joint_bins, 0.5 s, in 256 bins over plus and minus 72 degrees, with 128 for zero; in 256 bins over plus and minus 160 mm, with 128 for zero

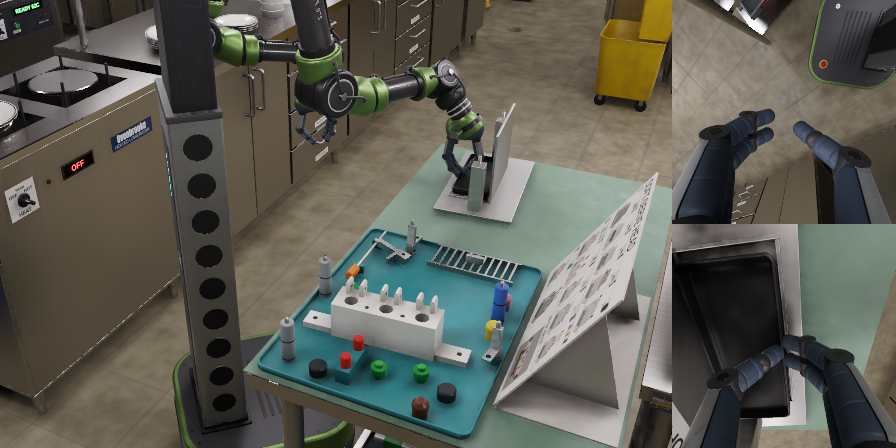R joints -23 5 81 -38 -70 -110, 518 -111 933, 1 -2 -100, -77 64 -2, 0, tips 0 -8 144, 12 6 146, -12 6 146. L joints 2 -27 109 0 -110 0, 250 227 910, 19 1 -98, -98 -4 -19, 20, tips 0 19 145, 12 -18 147, -12 -18 147. Torso joints 841. Base. Camera -266 -1610 1772, 25 82 -51, 96 -29 0

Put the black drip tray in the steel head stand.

127 128 128 126 126 126 0 128 128 128 128 128 128 128 128 128 128 128 128 128 128 128 42 128 128 128 128 128 128 128 128 128 128 128 128 128
